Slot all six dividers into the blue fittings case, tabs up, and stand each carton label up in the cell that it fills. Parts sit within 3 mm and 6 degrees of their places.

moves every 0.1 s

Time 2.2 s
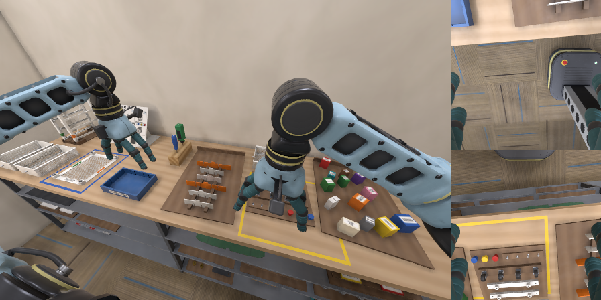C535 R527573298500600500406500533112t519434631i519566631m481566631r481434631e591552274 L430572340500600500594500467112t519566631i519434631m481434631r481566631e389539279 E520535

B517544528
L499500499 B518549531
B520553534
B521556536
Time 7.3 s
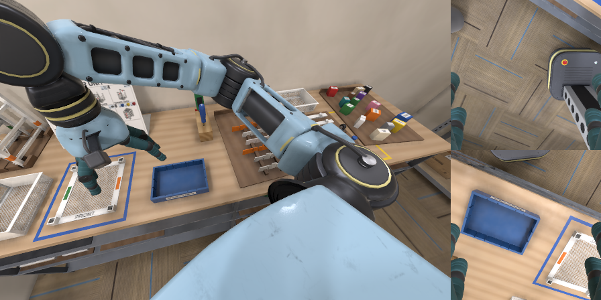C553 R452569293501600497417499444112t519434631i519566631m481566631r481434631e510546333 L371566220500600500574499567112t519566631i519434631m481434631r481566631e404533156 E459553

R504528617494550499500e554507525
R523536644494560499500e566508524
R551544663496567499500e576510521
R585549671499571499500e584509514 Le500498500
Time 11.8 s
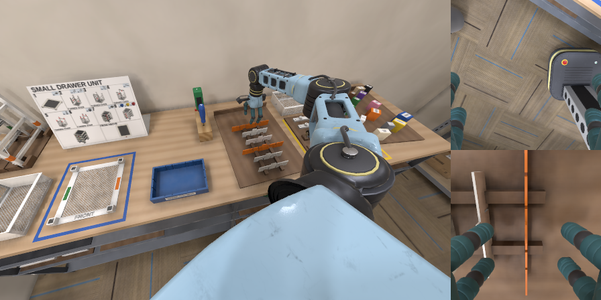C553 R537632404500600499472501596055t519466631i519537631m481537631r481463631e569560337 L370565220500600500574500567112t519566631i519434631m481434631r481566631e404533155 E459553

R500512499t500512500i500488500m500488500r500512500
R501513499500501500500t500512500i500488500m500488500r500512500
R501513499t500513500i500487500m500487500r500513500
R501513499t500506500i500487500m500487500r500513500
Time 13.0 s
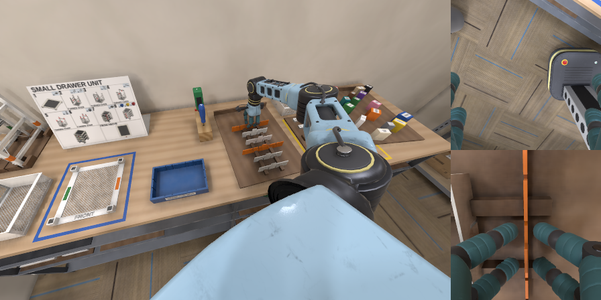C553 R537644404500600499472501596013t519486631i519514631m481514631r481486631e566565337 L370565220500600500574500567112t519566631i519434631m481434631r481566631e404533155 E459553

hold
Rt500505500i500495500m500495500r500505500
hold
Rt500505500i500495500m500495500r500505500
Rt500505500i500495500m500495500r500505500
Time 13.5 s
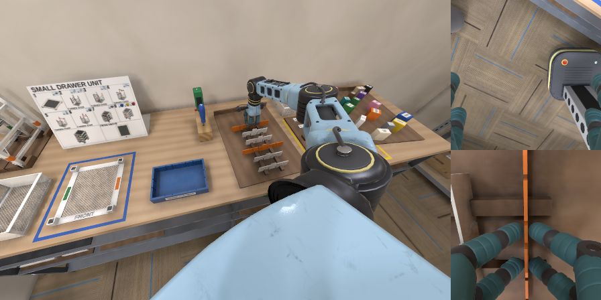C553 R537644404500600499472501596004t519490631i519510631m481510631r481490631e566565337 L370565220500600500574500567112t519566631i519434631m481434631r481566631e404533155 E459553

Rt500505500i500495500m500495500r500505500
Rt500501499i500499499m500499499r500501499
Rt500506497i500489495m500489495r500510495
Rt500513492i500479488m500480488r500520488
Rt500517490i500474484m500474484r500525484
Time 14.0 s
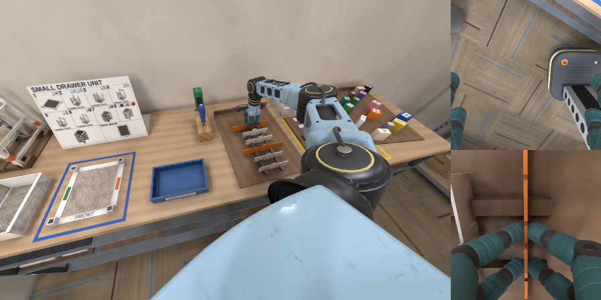C553 R537644404500600499472501596000t519493631i519507631m481507631r481493630e566565337 L370565220500600500574500567112t519566631i519434631m481434631r481566631e404533155 E459553

R500499499t500516491r500524485
R500497499r500524486e499495500
R500487499i500476485
R498474497500498500500
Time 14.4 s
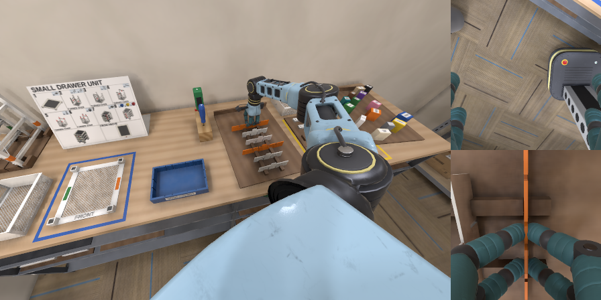C553 R537643404500600500472500596000t519494630i519507630m481507630r481493630e566563337 L370566220500600500574500567112t519566631i519434631m481434631r481566631e404533155 E459553

R489461489500488500500
R480455479500477500500
R469462470500467500500
R463473465500461500500
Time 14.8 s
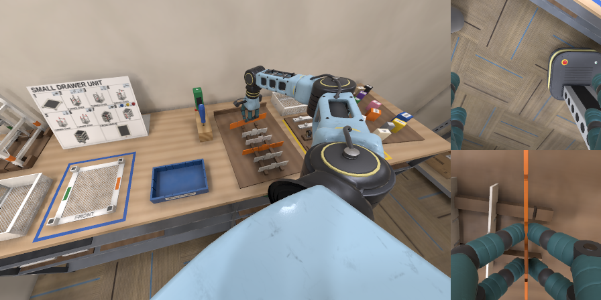C553 R531630399500600500453500588000t519494630i519507630m481507630r481494630e572558336 L370566220500600500574500567112t519566631i519434631m481434631r481566631e404533155 E459553

R459486462499457501500
R458493461499456500500
R458497460498455500500
R458499460499455500500
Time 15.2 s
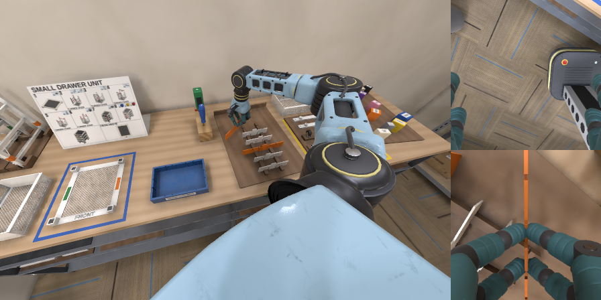C553 R518626386501600500416500554000t519494630i519507630m481507630r481494630e573558336 L370566220500600500574500567112t519566631i519434631m481434631r481566631e404533155 E459553

R458500460498455500500e487500506
R458500460499456500500
R458499461499456500500
R458499461499456500500
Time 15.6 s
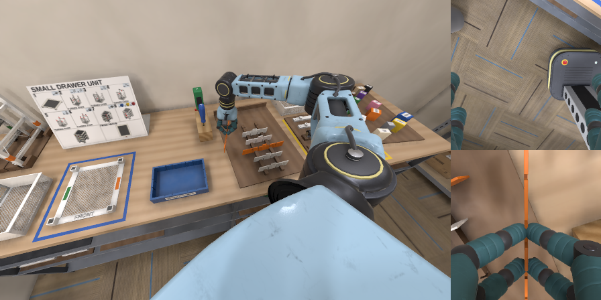C553 R503626373501600500400501505000t519494630i519507630m481507630r481494630e569557337 L370565220500600500574500567112t519566631i519434631m481434631r481566631e404533155 E459553

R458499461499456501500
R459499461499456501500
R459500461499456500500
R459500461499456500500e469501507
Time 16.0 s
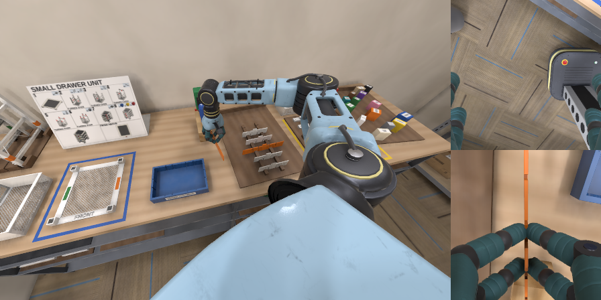C553 R489626360501600500411501454000t519494630i519507630m481507630r481494630e561559340 L370565220500600500574500567112t519566631i519434631m481434631r481566631e404533155 E459553

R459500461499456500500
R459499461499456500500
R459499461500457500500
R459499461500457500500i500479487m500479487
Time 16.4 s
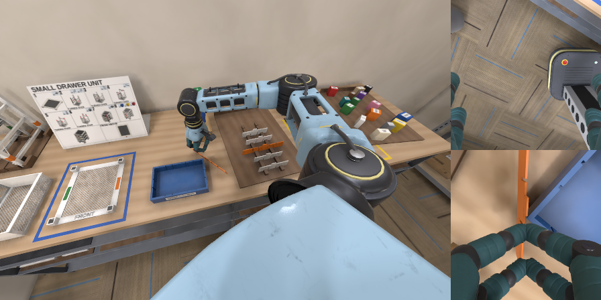C553 R475626347502600500446501416000t519496629i519504629m481504629r481496629e549560342 L370566220500600500574500567112t519566631i519434631m481434631r481566631e404533155 E459553

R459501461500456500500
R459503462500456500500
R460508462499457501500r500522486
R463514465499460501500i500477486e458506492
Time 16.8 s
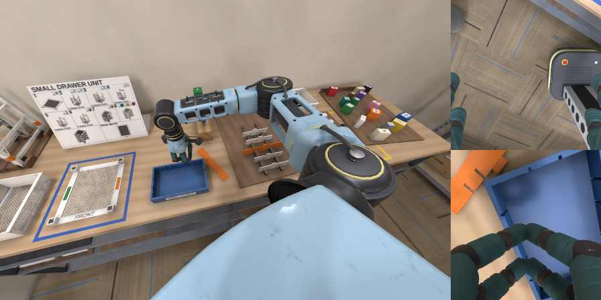C553 R461627334503600501495501400000t519495629i519505630m481505630r481495630e535562341 L370566220500600500574500567112t519566631i519434631m481434631r481566631e404533155 E459553

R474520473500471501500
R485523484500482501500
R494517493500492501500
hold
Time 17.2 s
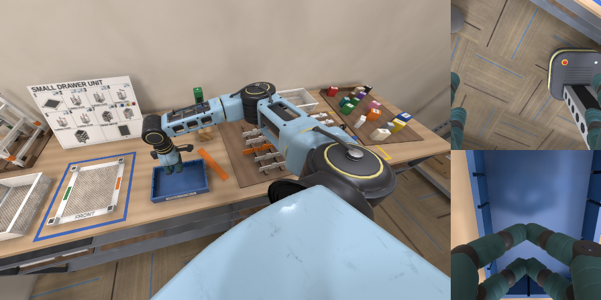C553 R453633327502600501521500402000t519495629i519505630m481505630r481495630e527564339 L370566220500600500574500567112t519566631i519434631m481434631r481566631e404533155 E459553

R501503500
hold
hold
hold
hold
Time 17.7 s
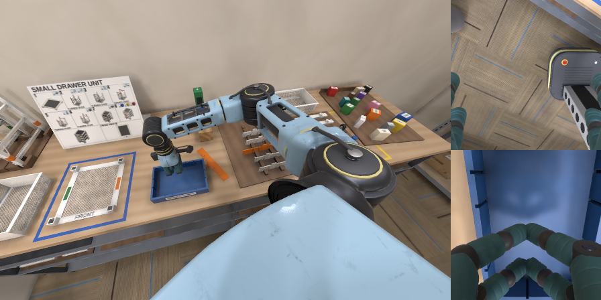C553 R453635327502600501523501403000t519495629i519505630m481505630r481495630e526565338 L370566220500600500574500567112t519566631i519434631m481434631r481566631e404533155 E459553

hold
R503499501
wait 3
R501500500
hold
hold
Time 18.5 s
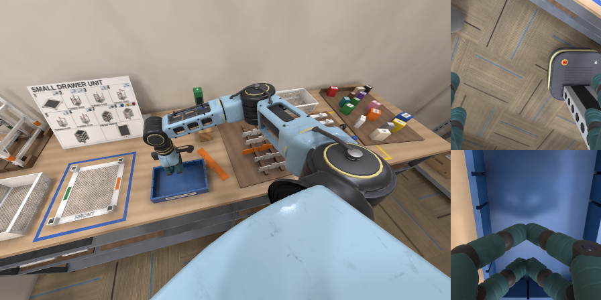C553 R453635327502600501522501403000t519495629i519505630m481505630r481495630e527565338 L370566220500600500574500567112t519566631i519434631m481434631r481566631e404533155 E459553

Rt500511495i500481489m500481489r500519489
Rt500494503i500499500m500499500r500501500
Rt500473507i500528507m500528507r500470507
Rt500452505i500545505m500545505r500455505
Rt500453501i500549502m500548502r500452502
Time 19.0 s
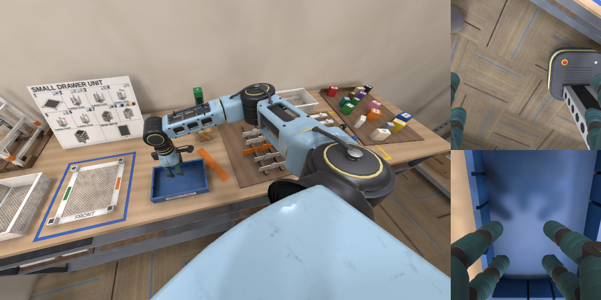C553 R453635327502600501522501403054t519462637i519532637m481532637r481467637e527565338 L370566220500600500574500567112t519566631i519434631m481434631r481566631e404533155 E459553

Rt500469497i500535497m500535497r500465497
Rt500480495i500526495m500526495r500474495
Rm500516496
hold
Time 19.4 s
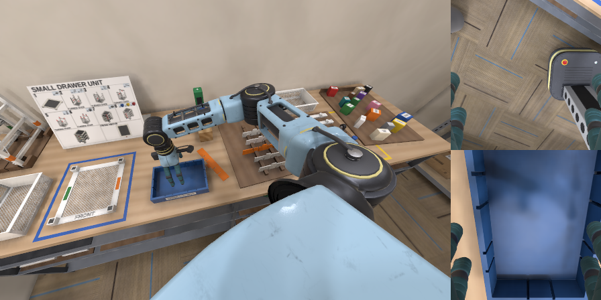C553 R453635327502600501522501403112t519435632i519563632m481564632r481436632e527565338 L370566220500600500574500567112t519566631i519434631m481434631r481566631e404533155 E459553

R503495503500503500500t500510499i500492498m500492498r500508498
R507487508500507500500i500490499
R513482518500516500500t500511499i500490499m500489499r500510499
R520482530500527501500t500511499i500490499m500489499r500510499
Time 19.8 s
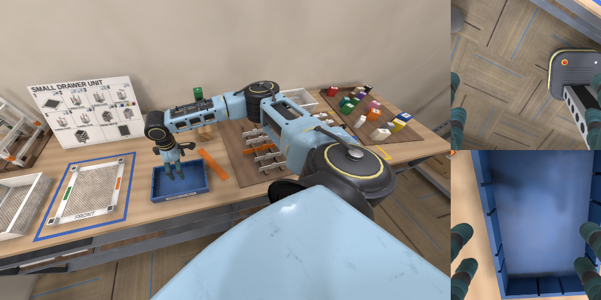C553 R456631331502600501511501401091t519447631i519554631m481554631r481445631e529564339 L370566220500600500574500567112t519566631i519434631m481434631r481566631e404533155 E459553

R526487540500536501500t500512496i500489499m500488498r500512499
R530492545500541501500t500513491i500488495m500488493r500512495
R531498547499543501500t500507493i500488489m500490491r500512489e528495504
R531502547500544501500t500504493i500493491m500493491r500507491
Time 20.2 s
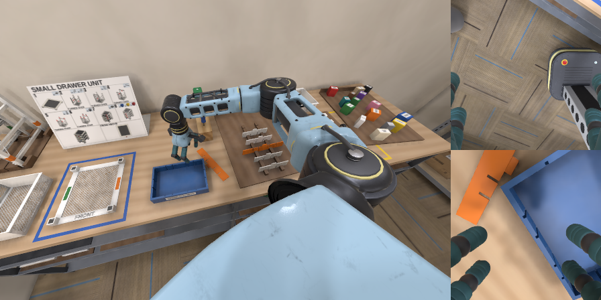C553 R465629346500600499464500407064t519461623i519540625m481540625r481460625e539562341 L370566220500600500574500567112t519566631i519434631m481434631r481566631e404533155 E459553

R530512546500543500500t500502500i500496500m500496500r500504500
R529525544500540500500t500508497i500490500m500490499r500510500
R524534535500532500500t500502499i500497499m500497499r500503499
R516535523501521501500t500505498i500491496m500492497r500509496
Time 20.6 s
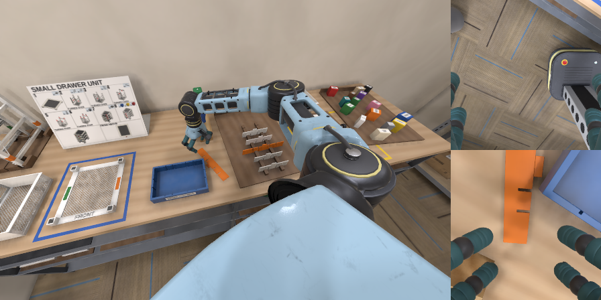C553 R473637360500600499428499431052t519465621i519534623m481534623r481466623e545564341 L370565220500600500574500567112t519566631i519434631m481434631r481566631e404533155 E459553

R509527511t500506499i500489495m500489496r500511495
R504515503t500497499i500505497m500505498r500495497
R502506500i500508499r500492499
R501501499500500500500
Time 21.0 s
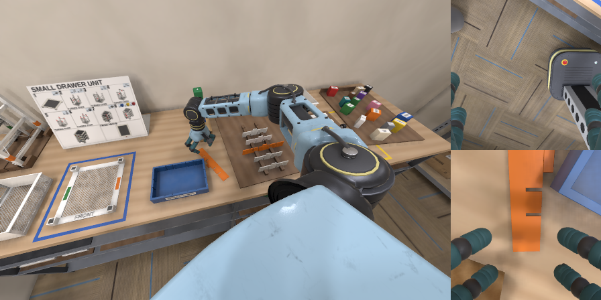C553 R475642361499600500424499435055t519464620i519535620m481535620r481465620e546566341 L370565220500600500574500567112t519566631i519434631m481434631r481566631e404533155 E459553

Rt500497500
hold
R500501500t500507494i500492493m500491493r500508493
R499507501t500506496i500497499m500498499r500502499
R498514502500500499500t500506499i500491498m500491498r500509498
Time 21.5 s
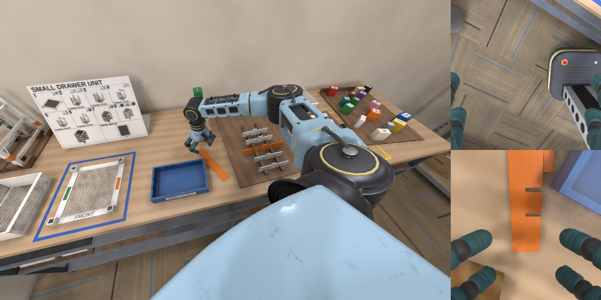C553 R474643362500600499424499435049t519468616i519533617m481533617r481467617e545567340 L370565220500600500574500567112t519566631i519434631m481434631r481566631e404533155 E459553

R498522503t500505495i500495495m500495495r500505495
R498526503
R499525502500500500500
R500521500t500502497i500498496m500498496r500502496
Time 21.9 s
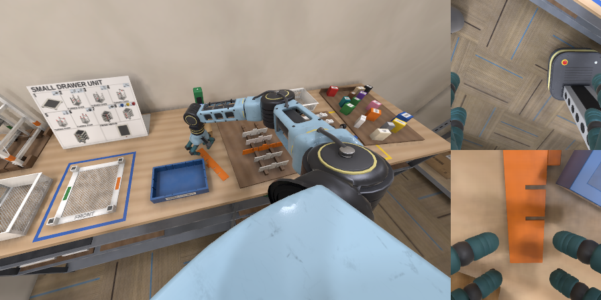C553 R474651363501600499424500435039t519473612i519528613m481528613r481472613e542570339 L370565220500600500574500567112t519566631i519434631m481434631r481566631e404533155 E459553

R501513499t500503499i500496498m500497498r500504498
Rt500507497i500490496m500490496r500510496
Rt500502499i500497499m500497499r500503499
Rt500498500i500502500m500501500r500498500
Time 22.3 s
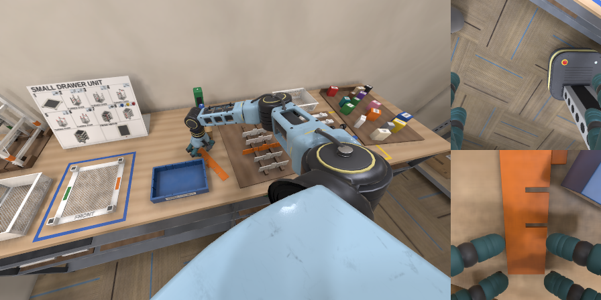C553 R474654363501600499424500435028t519478609i519522610m481522610r481478610e541572339 L370565220500600500574500567112t519566631i519434631m481434631r481566631e404533155 E459553

hold
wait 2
Rm500501500
R500500499
hold
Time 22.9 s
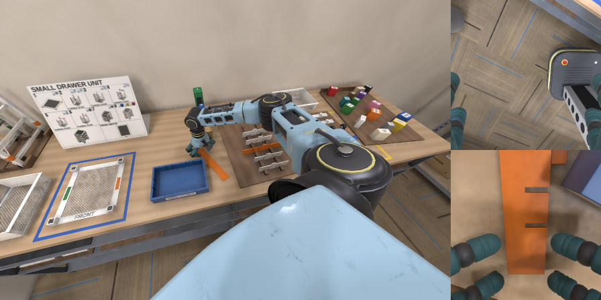C553 R474654363501600499424500435036t519474610i519526611m481526610r481474611e541572339 L370565220500600500574500567112t519566631i519434631m481434631r481566631e404533155 E459553

hold
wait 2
R501502500
R501504500
R501506499501500501500
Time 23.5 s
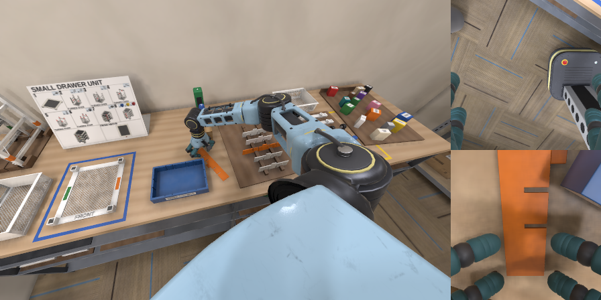C553 R473655363501600499424500435036t519474610i519526611m481526610r481474611e540572339 L370565220500600500574500567112t519566631i519434631m481434631r481566631e404533155 E459553

R501506499
R502506499
R502507500
R501506500
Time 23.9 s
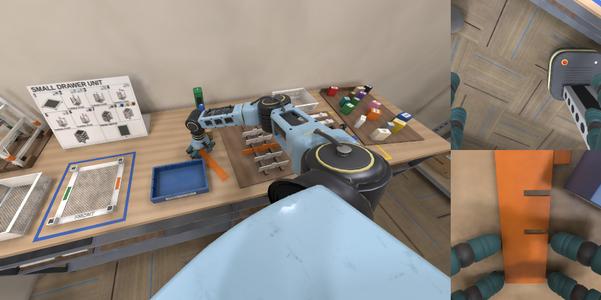C553 R473657362500600500424500435036t519474610i519526610m481526610r481474610e540573339 L370565220500600500574500567112t519566631i519434631m481434631r481566631e404533155 E459553

R501499500
hold
hold
hold
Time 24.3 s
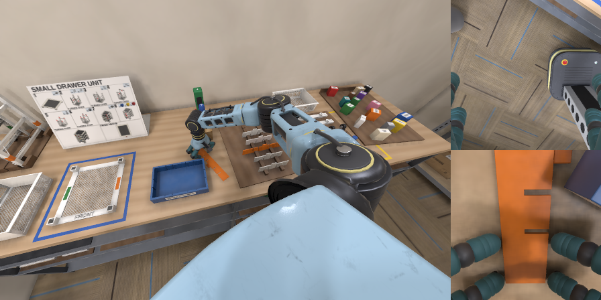C553 R473657362500600500424500435036t519474610i519526610m481526610r481474610e540573338 L370566220500600500574500567112t519566631i519434631m481434631r481566631e404533155 E459553

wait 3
R501501500
hold
R501501499
R501502499
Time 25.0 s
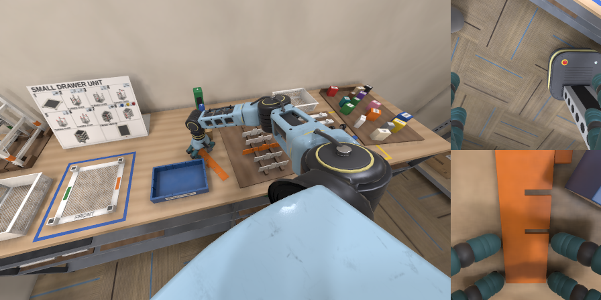C553 R473657363500600500424500435036t519474610i519526610m481526610r481474610e540573339 L370565220500600500574500567112t519566631i519434631m481434631r481566631e404533155 E459553

hold
hold
R501501500
hold
hold
R501502500t500504499i500496499m500496499r500504499
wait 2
Rt500505499i500494499m500494499r500505499
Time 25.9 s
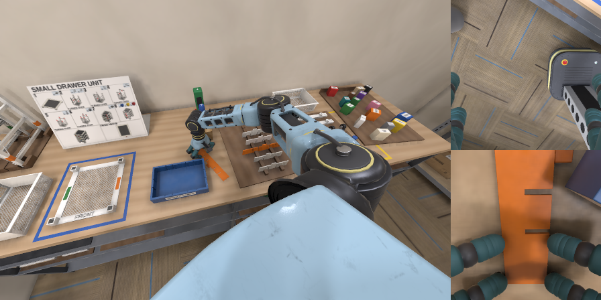C553 R473658363500600500424500435029t519478609i519523609m481523609r481477609e540573339 L370565220500600500574500567112t519566631i519434631m481434631r481566631e404533155 E459553

R501501499t500505500m500495500r500505500
Rt500500499i500499500m500500499r500503500
Rt500501499i500497499m500497499r500503499
Rt500503498i500495497m500495497r500504497
R501502499t500504498i500494497m500494497r500506497
Rt500504498i500493496m500493496
Rr500507497
hold
R501500499m500493497
R501498499
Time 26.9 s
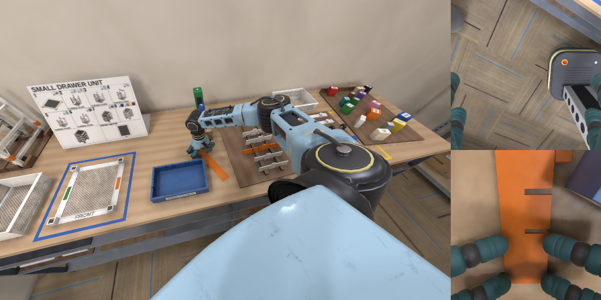C553 R473658363500600500424500435024t519480608i519520609m481520609r481480609e540573339 L370565220500600500574500567112t519566631i519434631m481434631r481566631e404533155 E459553

R501496499
R501493500
R501490500
R501488499
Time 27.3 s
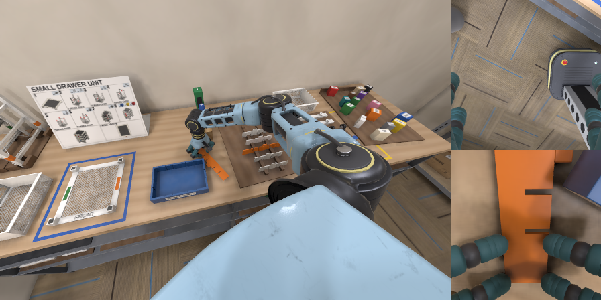C553 R473656363500600500424500435024t519480608i519520609m481520609r481480609e541573339 L370565220500600500574500567112t519566631i519434631m481434631r481566631e404533155 E459553

R501485499
R501482500
R501479500
R501478500
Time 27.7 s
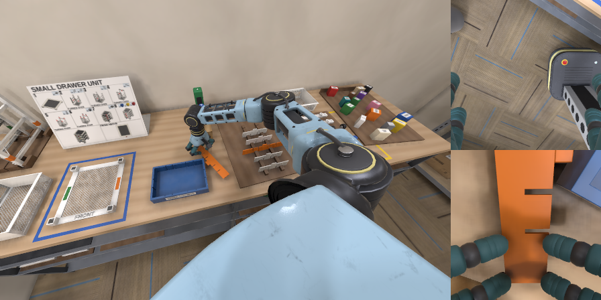C553 R473650362500600500424500435024t519480608i519520609m481520609r481480609e543570339 L370565220500600500574500567112t519566631i519434631m481434631r481566631e404533155 E459553

R501478500
R501479500
R501485499
hold
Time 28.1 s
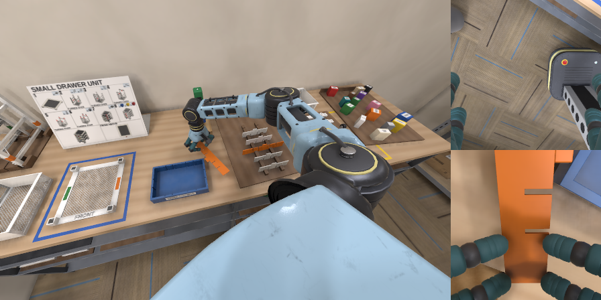C553 R473643363500600500424500435024t519480608i519520609m481520609r481480609e544568340 L370565220500600500574500567112t519566631i519434631m481434631r481566631e404533155 E459553

hold
hold
hold
R505499491500497500500
R509498481500492500500
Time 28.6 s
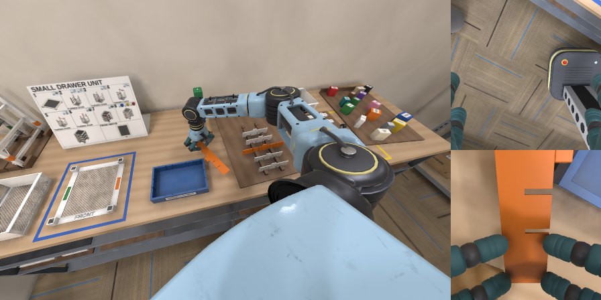C553 R474643362500600500424500435024t519480608i519520609m481520609r481480609e545568340 L370565220500600500574500567112t519566631i519434631m481434631r481566631e404533155 E459553

R516498467500486500500
R520497457500482500500
R524497450500479500500e527492499
R525497448500478500500e527492498
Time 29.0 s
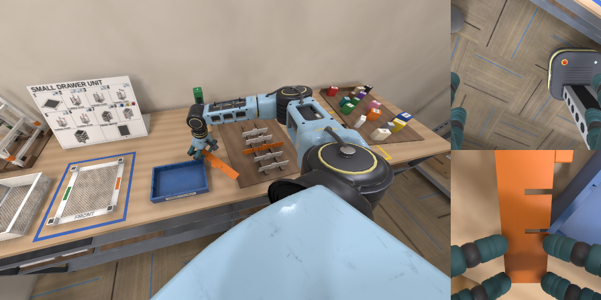C553 R479642349499600501438500422024t519480608i519520609m481520609r481480609e553566340 L370565220500600500574500567112t519566631i519434631m481434631r481566631e404533155 E459553

R526497446499477500500
R526497446499477500500
R526497446499477500500
R526497446499477500500
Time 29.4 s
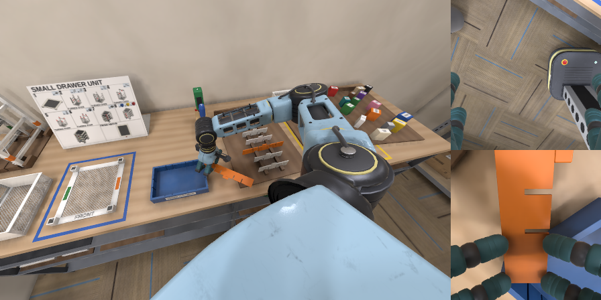C553 R488641332499600501461501408024t519480608i519520609m481520609r481480609e562565339 L370565220500600500574500567112t519566631i519434631m481434631r481566631e404533155 E459553

R525498446499477500500
R525500447499478500500i500494497m500493496r500507496
R522510453500480500500
R518520462500484500500
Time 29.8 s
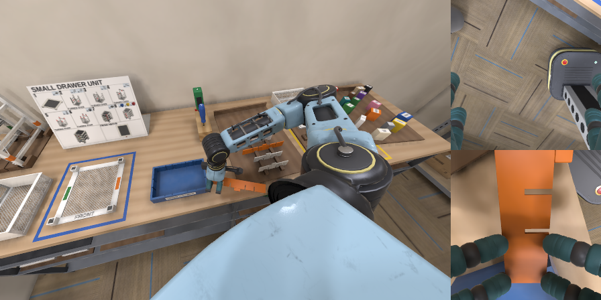C553 R496641314498600501485501401024t519480608i519520609m481520609r481480609e567565337 L370565220500600500574500567112t519566631i519434631m481434631r481566631e404533155 E459553

R512526475499489499500
R507524487
R503516496
hold
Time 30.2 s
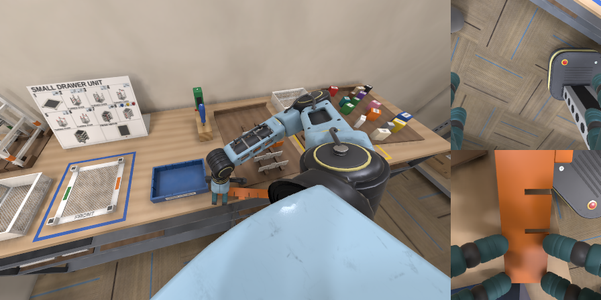C553 R499649308499600500495500400024t519480608i519520609m481520609r481480609e566569337 L370565220500600500574500567112t519566631i519434631m481434631r481566631e404533155 E459553

hold
hold
hold
R501501500
R501504500
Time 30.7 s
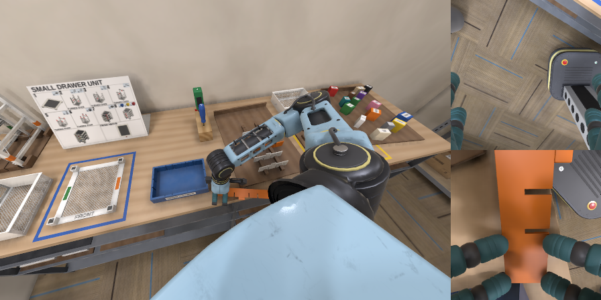C553 R499650308499600500495500400024t519480608i519520609m481520609r481480609e566569337 L370565220500600500574500567112t519566631i519434631m481434631r481566631e404533155 E459553

R501506500
R502507500
R502507500500501499500
R502506500
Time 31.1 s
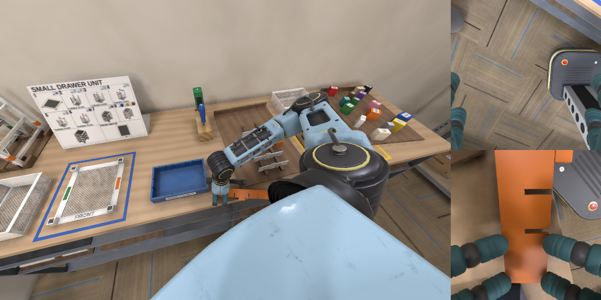C553 R499652308499600500495500400024t519480608i519520609m481520609r481480609e565570336 L370565220500600500574500567112t519566631i519434631m481434631r481566631e404533155 E459553

R501506500
R501507500
R501507500
R502507499
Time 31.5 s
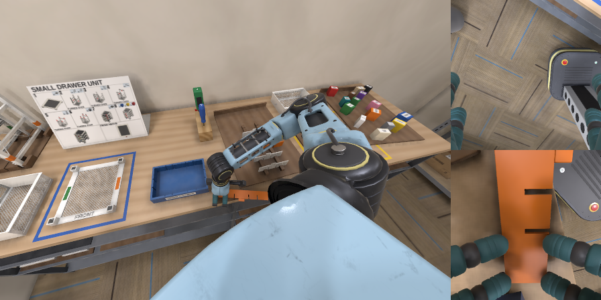C553 R499655308500600500494500400024t519480608i519520609m481520609r481480609e565571336 L370565220500600500574500567112t519566631i519434631m481434631r481566631e404533155 E459553

R501507499
R501507499e495500501
R501507500
R501506500
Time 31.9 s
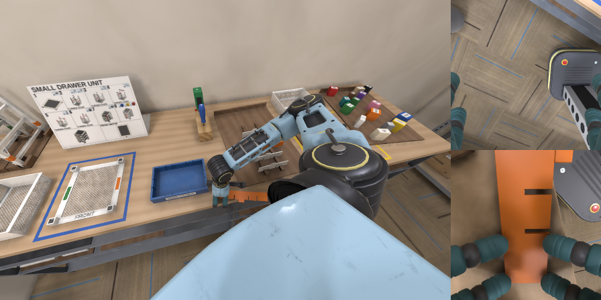C553 R499657308500600500494500400024t519480608i519520609m481520609r481480609e564572336 L370566220500600500574500567112t519566631i519434631m481434631r481566631e404533155 E459553

hold
R501500500
hold
hold
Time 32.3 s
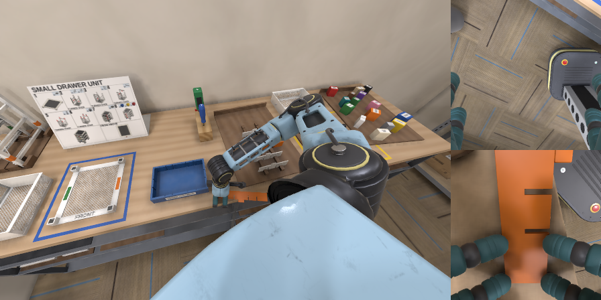C553 R499658308500600500494500400024t519480608i519520609m481520609r481480609e563572337 L370566220500600500574500567112t519566631i519434631m481434631r481566631e404533155 E459553

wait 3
Rt500503499i500496499m500495497r500505498
Rt500501499i500499499m500498499r500501499
Rt500499500i500501500m500501500r500499500
Rt500496500i500504500m500504500r500496500
Rt500495501i500505501m500506501r500495501
Rt500490507i500511507m500512507r500489507
Rt500491507
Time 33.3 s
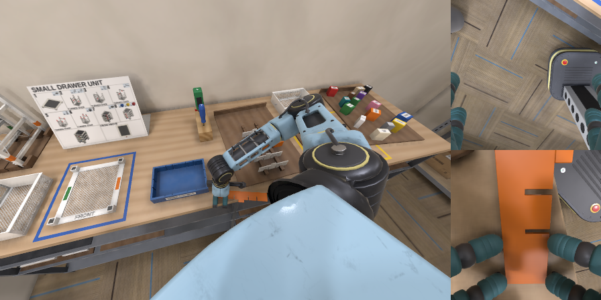C553 R499658308500600500494500400031t519476609i519523609m481524609r481476609e563572337 L370566220500600500574500567112t519566631i519434631m481434631r481566631e404533155 E459553

Rr500492506
Rt500494504i500506504m500506504r500493504
Rt500495503i500506503m500505503r500494503
Rt500495503i500506503m500505503r500494503
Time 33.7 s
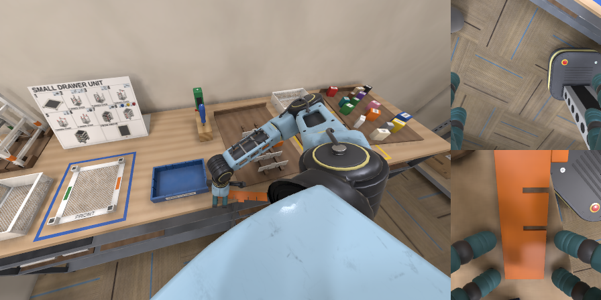C553 R499657309500600500494500400043t519470615i519529614m481530615r481470615e563572337 L370566220500600500574500567112t519566631i519434631m481434631r481566631e404533156 E459553

Rt500495502i500506502m500505502r500494502
Rt500495502i500506502m500505502
hold
Rm500505502r500495502
R502504501
R502502501
R502498501
R502492500
